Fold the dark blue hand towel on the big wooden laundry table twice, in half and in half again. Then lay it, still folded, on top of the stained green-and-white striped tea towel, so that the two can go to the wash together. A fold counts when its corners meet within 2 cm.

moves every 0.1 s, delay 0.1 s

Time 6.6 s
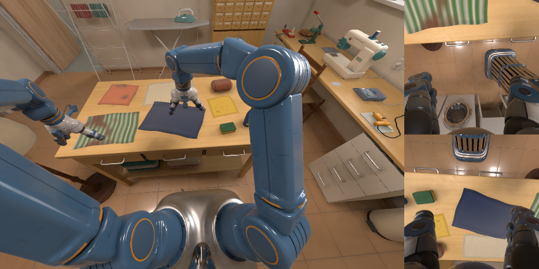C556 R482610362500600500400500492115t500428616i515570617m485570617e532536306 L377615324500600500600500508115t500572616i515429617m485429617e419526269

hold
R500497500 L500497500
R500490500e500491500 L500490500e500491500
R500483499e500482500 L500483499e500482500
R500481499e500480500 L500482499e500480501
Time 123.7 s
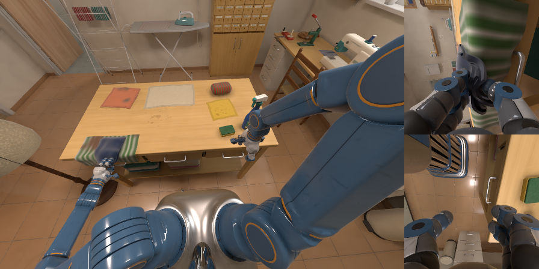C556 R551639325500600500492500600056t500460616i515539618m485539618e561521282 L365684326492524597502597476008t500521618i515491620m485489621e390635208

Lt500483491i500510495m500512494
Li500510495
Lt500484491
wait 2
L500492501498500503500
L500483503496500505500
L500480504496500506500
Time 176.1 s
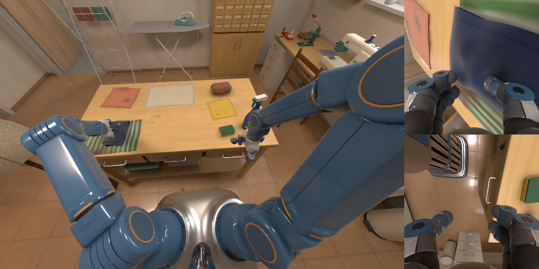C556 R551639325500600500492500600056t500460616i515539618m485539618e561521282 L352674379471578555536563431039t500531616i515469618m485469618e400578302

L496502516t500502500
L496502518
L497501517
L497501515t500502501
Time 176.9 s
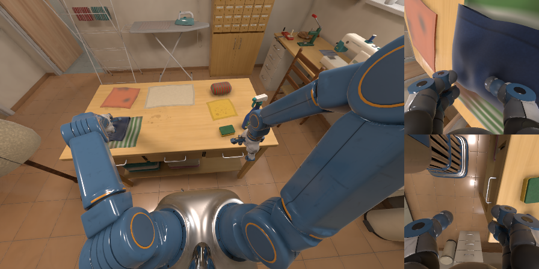C556 R551639325500600500492500600056t500460616i515539618m485539618e561521282 L350673389471578555536562431040t500532616i515469618m485469618e408588311

L500494502
L500488501
L500484500
L500483499500501500500
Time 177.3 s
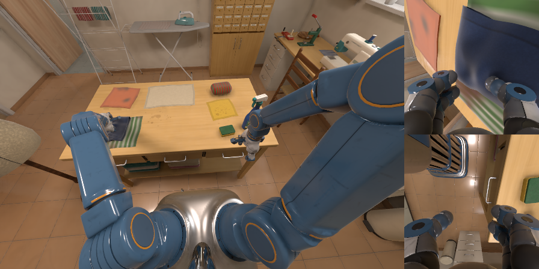C556 R551639325500600500492500600056t500460616i515539618m485539618e561521282 L350670390471578556536563431041t500533616i515469618m485469618e409585311

L501485498499503500500t500499500
L505489495498508499500
L510493491496514499500
L513494485495516499500
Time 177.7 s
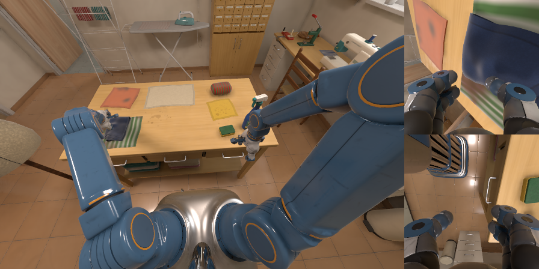C556 R551639325500600500492500600056t500460616i515539618m485539618e561521282 L351665389475579556532561428041t500533616i515469618m485469618e408581310

L516495481495516498500
L520496479495517498500
L520497479495516498500
L513498487496510499500
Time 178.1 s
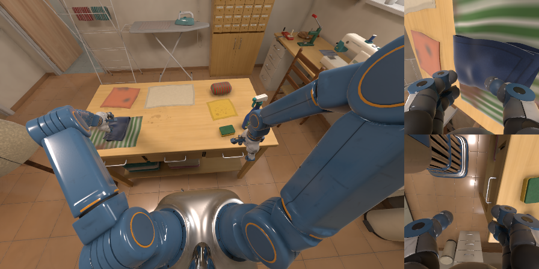C556 R551639325500600500492500600056t500460616i515539618m485539618e561521282 L358663381491584554514555418040t500532616i515469618m485469618e405572304

hold
hold
L500500500
L501500497501500500500
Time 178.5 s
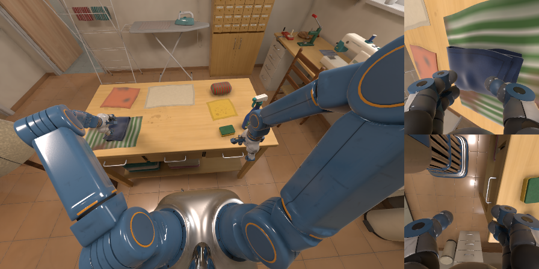C556 R551639325500600500492500600056t500460616i515539618m485539618e561521282 L361662378496585552507552415040t500532616i515469618m485469618e404570303

L504504484503500500500e491490488
L507508471505500500500e481485474
L508510469506500500500
L508510473506500500500
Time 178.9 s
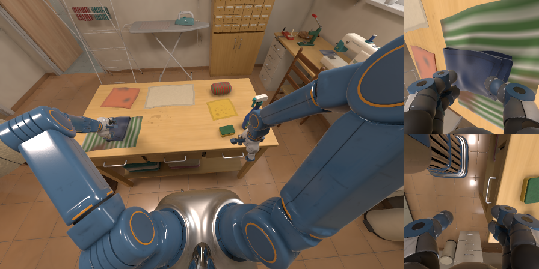C556 R551639325500600500492500600056t500460616i515539618m485539618e561521282 L363664371496583555507556417040t500532616i515469618m485469618e400566297

L506510483505500500500
L504512491503500500500
L503515496502500500500
L501516498502500500500
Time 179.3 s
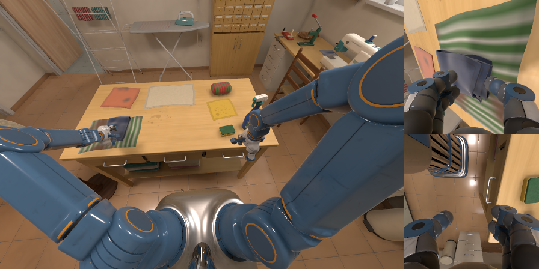C556 R551639325500600500492500600056t500460616i515539618m485539618e561521282 L366669364495579561507561421040t500532616i515469618m485469618e388568283

L501515499502501500500
L500512499502500501500
L500507501502500500500
L500502504
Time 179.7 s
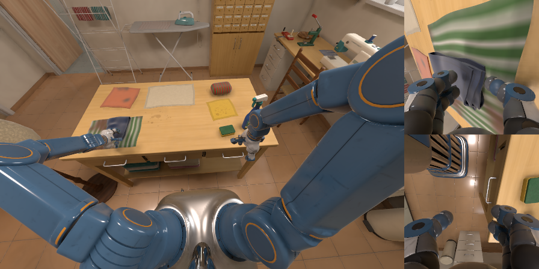C556 R551639325500600500492500600056t500460616i515539618m485539618e561521282 L366676363495577563506564423040t500532616i515469618m485469618e382577278

L500500507
L501500507
L501500507
L500500506
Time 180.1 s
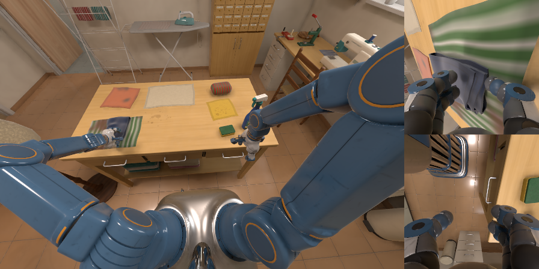C556 R551639325500600500492500600056t500460616i515539618m485539618e561521282 L366676366495577564506564424040t500532616i515469618m485469618e384578280

L501499506
L500499505
L500500505
L500500503
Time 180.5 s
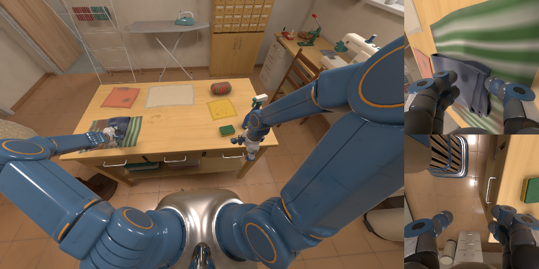C556 R551639325500600500492500600056t500460616i515539618m485539618e561521282 L366676368496577564506564424040t500532616i515469618m485469618e385578283

hold
hold
hold
L500499496
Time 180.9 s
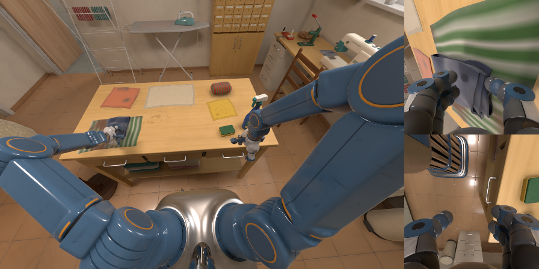C556 R551639325500600500492500600056t500460616i515539618m485539618e561521282 L366676369496577564506564424040t500532616i515469618m485469618e385578284

L500499493
L500497493
L500495495499500500500
L500490499497500500500
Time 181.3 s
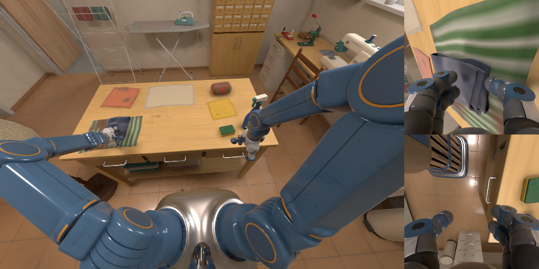C556 R551639325500600500492500600056t500460616i515539618m485539618e561521282 L366675367495577564506564424040t500532616i515469618m485469618e384577281

L499484501496500500500
L498480502495500500500
L497481503495500500500
L495483510496500500500
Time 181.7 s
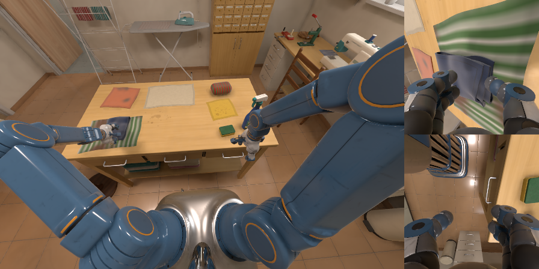C556 R551639325500600500492500600056t500460616i515539618m485539618e561521282 L366668367496581559506559420040t500532616i515469618m485469618e392568289

L493487516495500499500
L491490523495500499500
L490491525496500500500
L494495516
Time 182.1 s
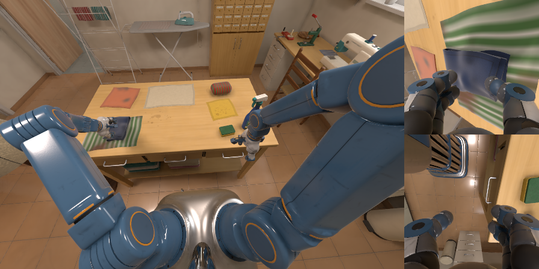C556 R551639325500600500492500600056t500460616i515539618m485539618e561521282 L362663375497584553507554416040t500532616i515469618m485469618e402567300

L498498505
hold
hold
L510504489502499500500
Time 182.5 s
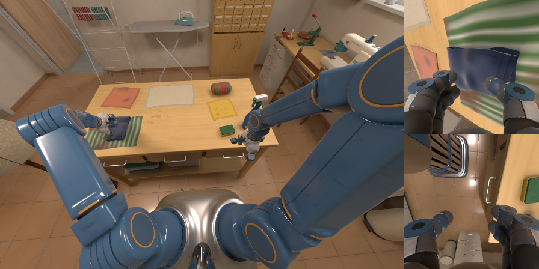C556 R551639325500600500492500600056t500460616i515539618m485539618e561521282 L361662378496585552507553415040t500532616i515469618m485469618e405570303

L520509478504499500500
L522509475505500501500e479485472
L519509478505501501500e472495467
L515511484505501500500e468507465
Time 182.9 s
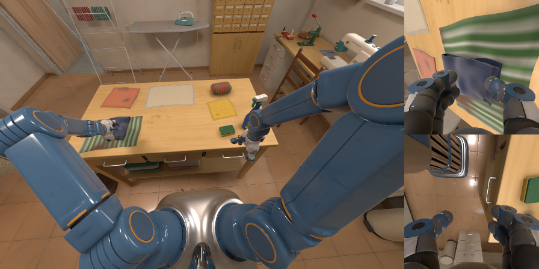C556 R551639325500600500492500600056t500460616i515539618m485539618e561521282 L369666370495582557507558419040t500532616i515469618m485469618e399564296

L509512490504500500500
L506513494503500500500
L503513497503501500500
L502514499
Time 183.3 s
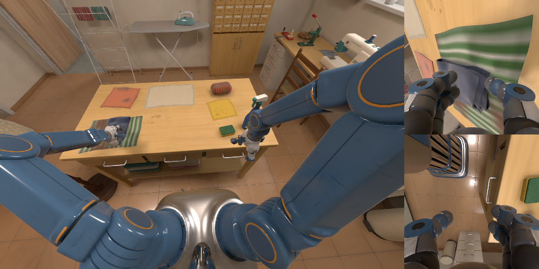C556 R551639325500600500492500600056t500460616i515539618m485539618e561521282 L373671365495579562507562422040t500532616i515469618m485469618e386571281

L501513500502500500500
L500509501
L498504501502500500500
L499501504
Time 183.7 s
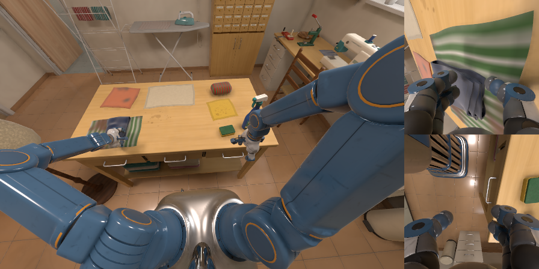C556 R551639325500600500492500600056t500460616i515539618m485539618e561521282 L373676366495577564506564423040t500532616i515469618m485469618e381580276

L498501506
L499500507
L498500506
L498499506
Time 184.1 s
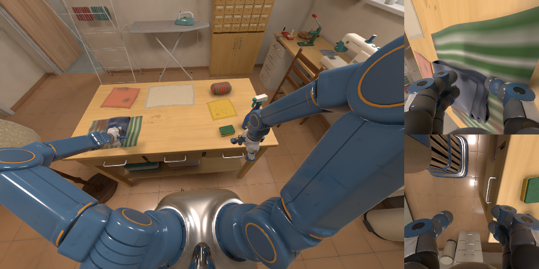C556 R551639325500600500492500600056t500460616i515539618m485539618e561521282 L372677368495576564506565424040t500532616i515469618m485469618e382581278

L497499505
L498500504
L499500503
hold
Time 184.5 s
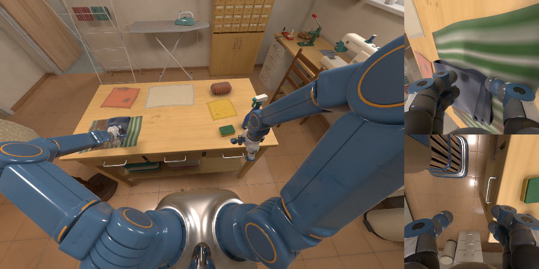C556 R551639325500600500492500600056t500460616i515539618m485539618e561521282 L371677370495576564506565424040t500532616i515469618m485469618e384580282

hold
hold
L501499496
L502498494
L502497493
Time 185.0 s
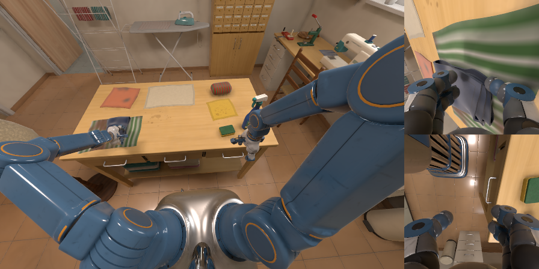C556 R551639325500600500492500600056t500460616i515539618m485539618e561521282 L371677370495576564506564424040t500532616i515469618m485469618e384580281

L502496494
L501493496498500500500
L500488498497500500500
L498482500497500500500
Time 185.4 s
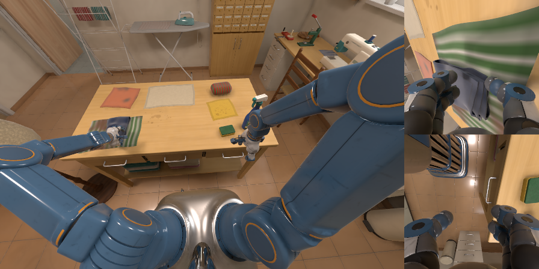C556 R551639325500600500492500600056t500460616i515539618m485539618e561521282 L372675367495577563506564423040t500532616i515469618m485469618e383577280

L496480498496500500500t500502500i500498500m500498500
L494478497496500500500t500508500i500492500m500492500
L492478495496500499500t500513500i500487500m500487500
L488477491496500499500t500513500i500487500m500487500
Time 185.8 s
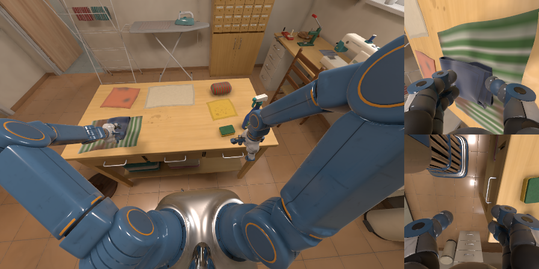C556 R551639325500600500492500600056t500460616i515539618m485539618e561521282 L370666367495580559506560420044t500534616i515467618m485467618e394564288

L484476488496500500500
L481475486495500500500
L481477486495500500500
L488486491
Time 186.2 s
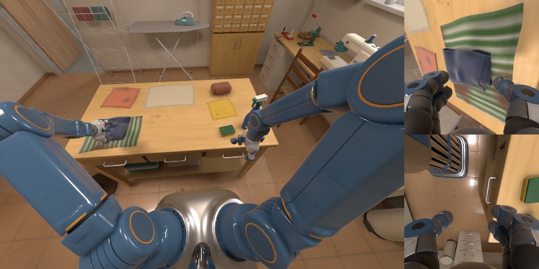C556 R551639325500600500492500600056t500460616i515539618m485539618e561521282 L363656362496584554507554416068t500546616i515456618m485456618e402555291

hold
hold
L500500500
L501498499499500500500t500503500i500497500m500497500
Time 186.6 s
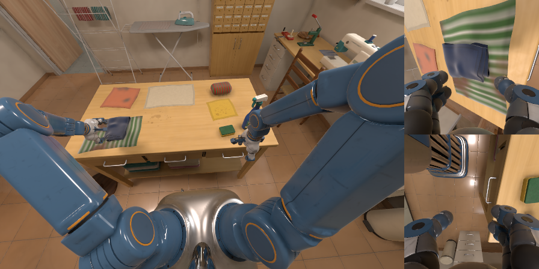C556 R551639325500600500492500600056t500460616i515539618m485539618e561521282 L360652360496585552507552415070t500547616i515455618m485455618e403553291

L504491490496500499500t500509500i500491500m500491500
L507484480494500499500t500514500i500486500m500486500e516480498
L508480475493500500500i500487500m500487500
L509479475492500500500t500508499
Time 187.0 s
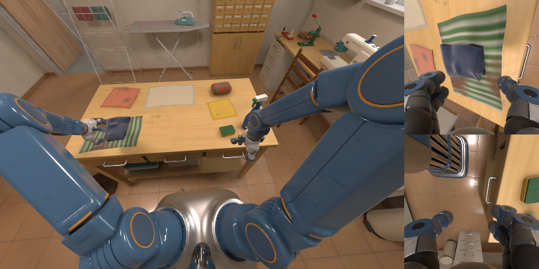C556 R551639325500600500492500600056t500460616i515539618m485539618e561521282 L362649355497588548507548413083t500554617i515448618m485448618e406549290

L509480475491500499500i500496499m500496499
L508481475491500499500
L508480475491500499500t500501500
L508481477492500499500
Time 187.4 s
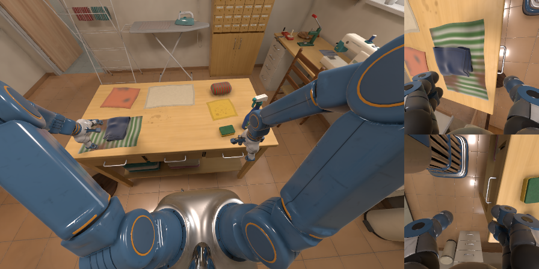C556 R551640325500600500492500600056t500460616i515539618m485539618e561521282 L366640344497593537507537407099t500562616i515440618m485440618e414540287

L505489486
L502497495498500500500
hold
hold
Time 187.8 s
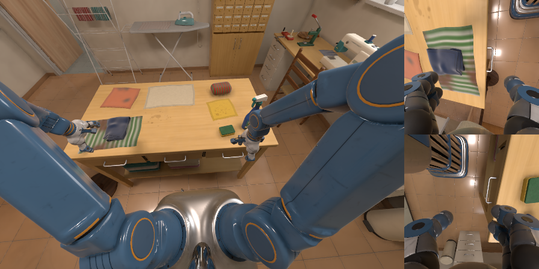C556 R551640325500600500492500600056t500460616i515539618m485539618e561521282 L368635338498595530508530405100t500562616i515440617m485440617e417535285

hold
hold
hold
hold
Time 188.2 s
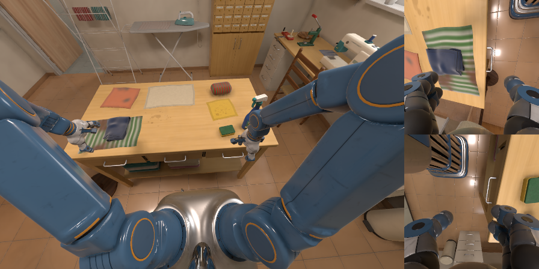C556 R551640325500600500492500600056t500460616i515539618m485539618e561521282 L368635338498596530508530405100t500562616i515440617m485440617e418535285

hold
hold
hold
hold
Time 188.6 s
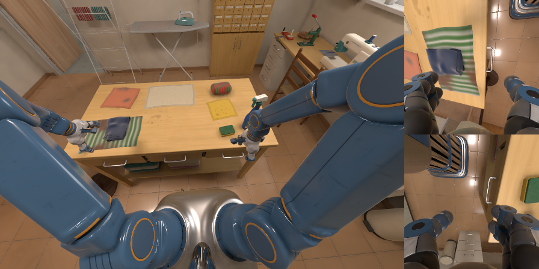C556 R551640325500600500492500600056t500460616i515539618m485539618e561521282 L368635338498596530508530405100t500562616i515440617m485440617e418535285

hold
hold
hold
hold
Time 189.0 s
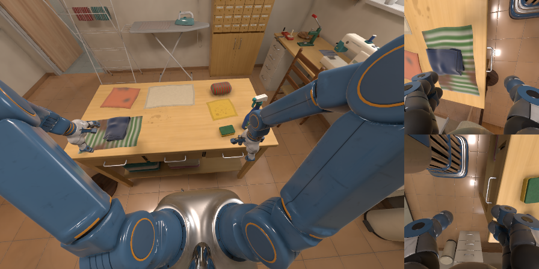C556 R551639325500600500492500600056t500460616i515539618m485539618e561521282 L368635338498596530508530405100t500562616i515440617m485440617e418535285

done
